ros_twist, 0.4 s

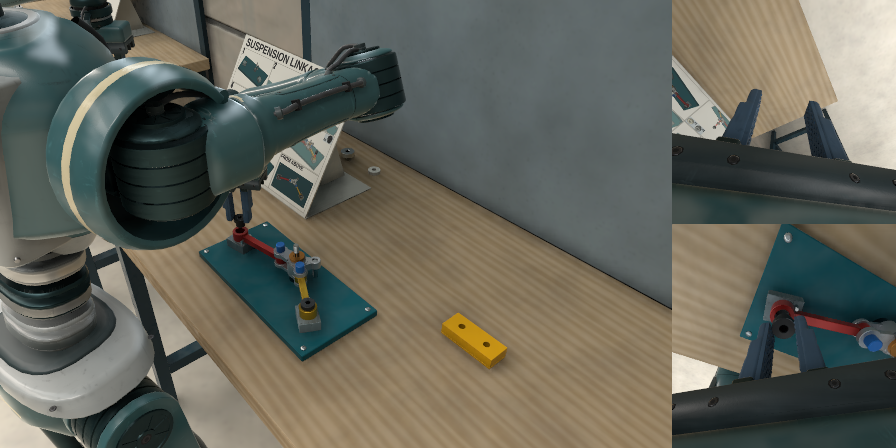R 353 24 89, 0 0 -100, 41 -91 0, 23. L 329 313 278, 0 0 -100, -57 82 0, 46. Base. Camera -222 -638 687, 65 49 -59, 60 -80 -1

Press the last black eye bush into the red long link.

right_twist: {linear: {x: -0.003, y: 0.001, z: -0.016}, angular: {x: 0.00, y: 0.00, z: 0.00}}
right_gripper: {position: 0.000}
left_twist: {linear: {x: 0.000, y: 0.000, z: 0.000}, angular: {x: 0.00, y: 0.00, z: 0.00}}
left_gripper: {position: 0.046}
cmd_vel: {linear: {x: 0.000, y: 0.000}, angular: {z: 0.000}}
